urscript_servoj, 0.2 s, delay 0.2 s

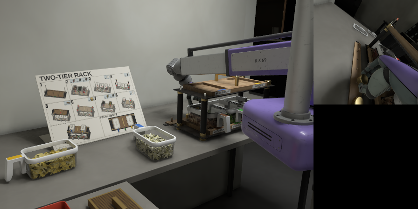R joints -17 80 279 -35 -96 112, 766 109 861, -2 -2 -100, -7 -100 2, 22, tips 15 28 122, 24 65 123, 6 65 123, -8 29 71, -17 30 62. Torso joints 692. Base. Camera -608 609 1274, 94 -20 -27, -21 -98 0
servoj([-0.3024, 1.3965, 0.279, -0.6041, -1.6735, 1.9635])
rq_move(196)
set_thumb([0.015, 0.028, 0.122])
set_index([0.024, 0.065, 0.123])
set_middle([0.006, 0.065, 0.123])
set_ring([-0.008, 0.029, 0.071])
set_little([-0.017, 0.030, 0.062])
set_torso([0.692])
set_base([0.000, 0.000, 0.0000])

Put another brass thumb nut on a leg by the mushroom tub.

servoj([-0.3114, 1.5187, 0.267, -0.6537, -1.6907, 1.7163])
rq_move(238)
set_thumb([0.016, 0.041, 0.119])
set_index([0.023, 0.060, 0.122])
set_middle([0.006, 0.059, 0.121])
set_ring([-0.008, 0.028, 0.065])
set_little([-0.016, 0.030, 0.059])
set_base([0.000, 0.000, -0.0001])
